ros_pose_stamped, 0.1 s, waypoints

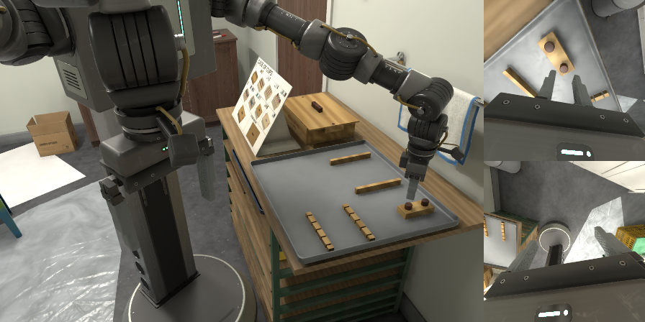R 544 -277 429, 0 0 -100, 0 -100 0, 110. L 623 427 90, 1 0 -100, 23 -97 0, 33. Base. Camera 863 -449 718, -62 58 -53, 71 70 -7
right_pose: {position: {x: 0.5435, y: -0.2766, z: 0.4292}, orientation: {x: 1.000, y: 0.000, z: -0.001, w: 0.000}}
right_gripper: {position: 0.1100}
left_pose: {position: {x: 0.6226, y: 0.4273, z: 0.0902}, orientation: {x: 0.993, y: 0.117, z: 0.003, w: 0.001}}
left_gripper: {position: 0.0326}
base: {forward: 0.0000, left: 0.0000, turn_left: 0.000}

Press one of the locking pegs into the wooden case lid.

right_pose: {position: {x: 0.5433, y: -0.2753, z: 0.4299}, orientation: {x: 1.000, y: 0.000, z: 0.000, w: 0.000}}
left_pose: {position: {x: 0.6226, y: 0.4273, z: 0.0702}, orientation: {x: 0.993, y: 0.116, z: 0.001, w: 0.002}}
base: {forward: 0.0001, left: 0.0001, turn_left: -0.001}
